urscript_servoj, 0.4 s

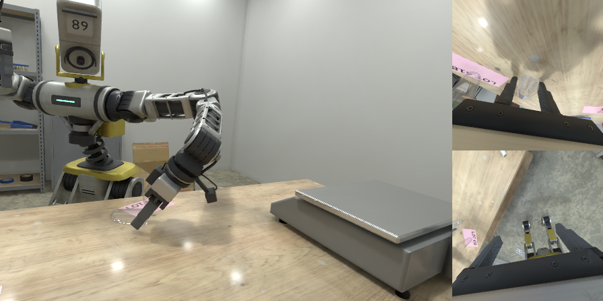R joints 115 0 -72 67 -72 115 -105, 401 45 280, 0 0 -100, 0 -100 0, 110. L joints -58 105 38 67 141 -81 76, 415 475 23, 7 -57 -82, 99 13 0, 42. Torso joints 356. Camera 935 765 298, -96 -22 -19, -24 97 9
servoj([2.0141, -0.0073, -1.2628, 1.1638, -1.2497, 2.0017, -1.8294]) # right
rq_move(0) # right
servoj([-1.0037, 1.8295, 0.6687, 1.1684, 2.4529, -1.4213, 1.3316]) # left
rq_move(157) # left
set_torso([0.356])

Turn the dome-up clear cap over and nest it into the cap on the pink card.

servoj([2.0141, -0.0058, -1.2622, 1.1667, -1.2490, 2.0016, -1.8277]) # right
servoj([-0.9492, 1.8127, 0.6631, 1.2061, 2.4013, -1.4260, 1.3750]) # left
rq_move(172) # left
